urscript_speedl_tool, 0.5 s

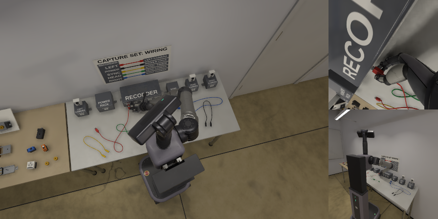R -241 1474 615, -99 9 10, 9 100 1, 12, tips 12 26 105, 21 51 106, 7 51 105, -8 34 52. Base. Camera 1514, 1 93 38, 100 -1 0

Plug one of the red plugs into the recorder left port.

speedl(in_tool([0.001, 0.000, 0.000, 0.00, 0.00, -0.01]), a=5)
rq_move(255)
set_thumb([0.005, 0.043, -0.019])
set_index([-0.004, -0.020, -0.009])
set_middle([-0.002, -0.022, -0.010])
set_ring([0.000, 0.001, -0.008])
set_base([0.000, 0.000, 0.000])
